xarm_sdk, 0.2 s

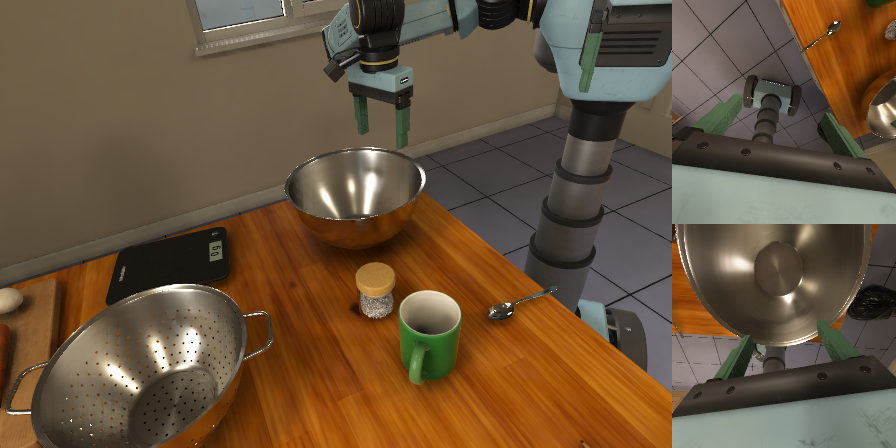R 351 -390 189, 0 0 -100, -46 -89 0, 88. L 405 -29 307, 0 0 -100, 0 -100 0, 110. Camera 1035 -167 511, -73 -36 -58, -37 92 -11
right.set_servo_cartesian([350.9, -389.9, 189.0, 179.8, 0.1, -27.2])
right.set_gripper_position(678)
left.set_servo_cartesian([405.2, -28.5, 307.4, 180.0, 0.0, 0.1])
left.set_gripper_position(850)

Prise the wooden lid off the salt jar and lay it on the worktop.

right.set_servo_cartesian([374.3, -382.9, 193.0, 179.8, 0.1, -38.7])
left.set_servo_cartesian([399.4, -24.2, 307.4, 180.0, 0.0, 0.1])
